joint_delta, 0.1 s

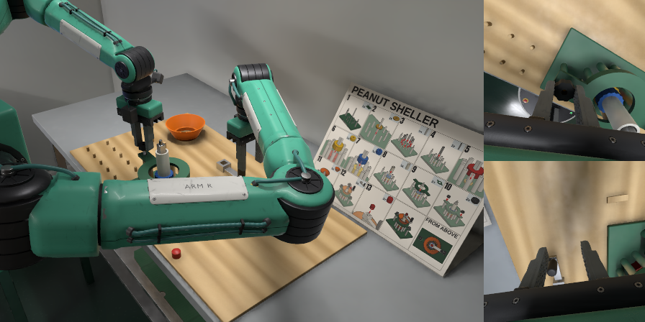R joints 81 37 -76 93 -98 98 -28, 631 -190 131, 0 0 -100, -99 14 0, 45. L joints 111 25 -113 111 103 -71 89, 506 59 137, 0 0 -100, 15 -99 0, 27. Torso joints 630. Camera -71 -777 723, 63 55 -54, 66 -75 1

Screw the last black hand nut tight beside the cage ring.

L500501500501499500500495
